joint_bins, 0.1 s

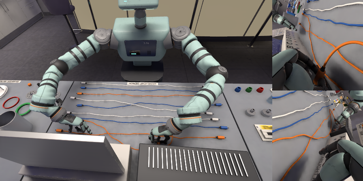R joints 70 61 -40 74 130 -87 -46, 622 -254 57, 25 0 -97, 2 100 0, 61, tips 13 -11 103, 13 89 104, 5 37 62. L joints 80 47 -55 75 117 -68 -46, 646 101 38, 37 -2 -93, 6 100 0, 5, tips 15 -26 90, 15 -48 92, 6 -37 56. Torso joints 176. Base. Camera 857 60 634, -65 -10 -75, -8 99 -6

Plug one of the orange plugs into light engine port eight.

128 128 128 128 128 128 128 193 128 128 128 128 128 128 128 128 128 129 128 128 128 128 128 129 0 128 128 128 128 128 128 128 128 128 128 128 128 128
